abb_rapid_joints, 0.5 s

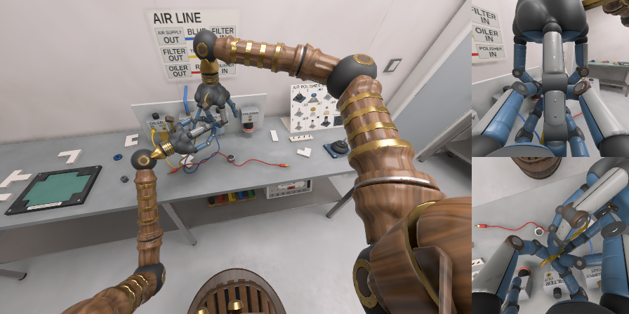R joints 25 104 -85 90 104 -95 36, 695 -21 271, 0 0 -100, 86 51 0, 10, tips 0 -14 162, 116 0 177, 0 16 163, -116 0 177. L joints 18 15 -19 123 72 -63 96, 683 3 271, 49 -87 7, -64 -31 70, 23, tips 0 20 179, 21 0 179, 0 -22 179, -19 0 179. Torso joints 305. Base. Camera 116 -13 670, 68 -11 -73, -17 -99 0
T_ROB_R: MoveAbsJ [24.6,103.8,-85.1,90.4,103.6,-94.7,36.0], vmax, fine, tool0;
T_ROB_R: g_MoveTo 10.0;
T_ROB_R: Set_thumb [0.0,-13.6,162.2];
T_ROB_R: Set_index [115.8,-0.1,176.7];
T_ROB_R: Set_middle [-0.5,15.9,162.9];
T_ROB_R: Set_ring [-115.9,-0.1,176.7];
T_ROB_L: MoveAbsJ [18.0,14.8,-19.4,123.3,72.2,-63.4,96.3], vmax, fine, tool0;
T_ROB_L: g_MoveTo 22.6;
T_ROB_L: Set_thumb [0.0,19.7,178.7];
T_ROB_L: Set_index [20.6,-0.3,178.8];
T_ROB_L: Set_middle [0.0,-22.5,178.8];
T_ROB_L: Set_ring [-19.2,-0.2,178.9];
Set_torso [305.4];
Set_base [0.0,0.0,0.0];

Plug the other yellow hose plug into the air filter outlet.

T_ROB_R: g_MoveTo 0.0;
T_ROB_R: Set_thumb [0.0,2.7,148.6];
T_ROB_R: Set_index [115.4,-0.1,176.9];
T_ROB_R: Set_middle [-0.2,-9.8,140.7];
T_ROB_R: Set_ring [-115.5,-0.1,176.8];
T_ROB_L: g_MoveTo 6.2;
T_ROB_L: Set_thumb [0.0,8.6,175.4];
T_ROB_L: Set_index [6.5,0.1,173.6];
T_ROB_L: Set_middle [-0.1,-8.8,174.1];
T_ROB_L: Set_ring [-4.1,-0.4,173.4];
Set_base [0.1,0.0,0.0];
